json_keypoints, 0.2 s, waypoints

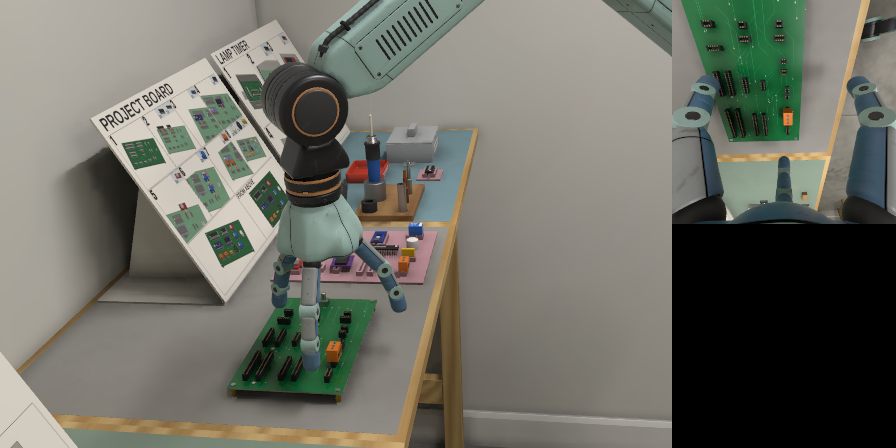R 517 197 914, -2 -6 -100, -78 62 -3, 142, tips 0 -83 146, 71 41 146, -70 41 146. Camera 397 1049 1354, 11 -93 -36, -99 -9 -8
{"arm": {"points": [518.4, 204.3, 1033.7, 579.9, 146.3, 916.1, 453.1, 247.3, 911.9], "thumb": [0.0, -83.3, 146.3], "index": [70.8, 41.1, 146.4], "middle": [-70.3, 40.7, 146.5]}}

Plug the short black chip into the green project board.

{"arm": {"points": [521.3, 187.2, 1034.8, 573.2, 133.8, 916.6, 465.3, 227.8, 913.4], "thumb": [0.0, -69.0, 146.4], "index": [59.7, 34.7, 146.5], "middle": [-59.2, 34.4, 146.5]}}
